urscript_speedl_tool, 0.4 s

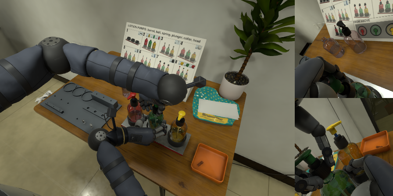R 24 522 377, 46 35 82, 87 0 -49, 53, tips 15 13 124, 23 80 125, 6 81 125, -10 42 56, -22 41 51. L 26 456 379, 0 100 0, 39 0 -92, 20, tips 15 -29 124, 20 -67 126, 4 -63 125, -12 -59 122, -27 -62 109. Base. Camera 604, -1 72 69, 100 1 0

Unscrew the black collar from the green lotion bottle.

speedl(in_tool([0.000, 0.000, 0.000, 0.00, 0.00, 0.00]), a=5) # right
rq_move(154) # right
set_thumb([0.000, 0.000, 0.000]) # right
set_index([0.000, 0.000, 0.000]) # right
set_middle([0.000, 0.000, 0.000]) # right
set_ring([0.000, 0.000, 0.000]) # right
set_little([0.000, 0.000, 0.000]) # right
speedl(in_tool([0.000, 0.001, -0.003, 0.00, 0.00, -0.01]), a=5) # left
rq_move(240) # left
set_thumb([-0.001, 0.024, 0.012]) # left
set_index([0.001, -0.007, 0.001]) # left
set_middle([0.002, -0.005, 0.001]) # left
set_ring([0.000, 0.000, 0.000]) # left
set_little([0.000, 0.000, 0.000]) # left
set_base([0.000, 0.000, 0.000])
